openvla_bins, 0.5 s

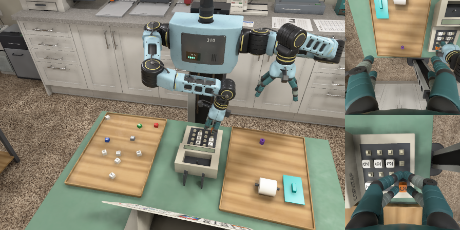R 169 55 1214, -20 70 68, 24 -64 73, 0, tips 19 -4 130, 19 7 130, -19 16 130, -19 -14 130. L 381 -81 998, 4 75 66, -97 -13 20, 112, tips 19 66 131, 19 -66 131, -19 -66 131, -19 66 131. Base. Camera 909, -4 -75 -66

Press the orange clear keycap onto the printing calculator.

125 129 129 128 128 128 0 128 128 128 128 128 128 128 128 128 128 128 128 128 128 128 128 128 128 255 128 128 128 128 128 128 128 128 128 128 128 128 128 128 128
